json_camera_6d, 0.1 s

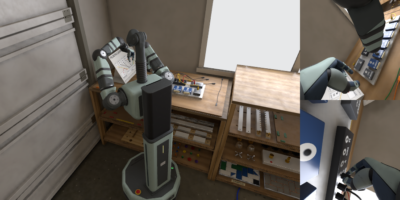R 174 -206 1848, 75 54 37, 2 -58 81, 0, tips 12 31 103, 13 49 105, 6 38 53, -8 36 47. L -155 -330 1611, 3 81 58, -59 48 -65, 13, tips 13 -21 104, 13 -57 105, 5 -37 62, -9 -34 55. Base. Camera 996, -3 -81 -58
{"right": {"position": [0.174, -0.206, 1.848], "rotation": [-0.659, 0.605, 0.448, 0.019, -0.582, 0.813], "gripper": 0.000, "thumb": [0.012, 0.031, 0.103], "index": [0.013, 0.049, 0.105], "middle": [0.006, 0.038, 0.053], "ring": [-0.008, 0.036, 0.047]}, "left": {"position": [-0.155, -0.330, 1.611], "rotation": [0.806, 0.324, -0.496, -0.592, 0.481, -0.647], "gripper": 0.013, "thumb": [0.013, -0.021, 0.104], "index": [0.013, -0.057, 0.105], "middle": [0.005, -0.037, 0.062], "ring": [-0.009, -0.034, 0.055]}, "base": [0.000, 0.000, 0.000]}

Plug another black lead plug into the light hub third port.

{"right": {"position": [0.174, -0.200, 1.850], "rotation": [-0.663, 0.605, 0.441, 0.020, -0.575, 0.818], "gripper": 0.000, "thumb": [0.018, 0.058, 0.090], "index": [0.019, 0.021, 0.090], "middle": [0.006, 0.038, 0.053], "ring": [-0.008, 0.035, 0.048]}, "left": {"position": [-0.154, -0.331, 1.612], "rotation": [0.807, 0.324, -0.494, -0.590, 0.483, -0.647], "gripper": 0.013, "thumb": [0.013, -0.021, 0.105], "index": [0.013, -0.058, 0.105], "middle": [0.005, -0.037, 0.062], "ring": [-0.009, -0.034, 0.055]}, "base": [0.000, 0.000, 0.000]}
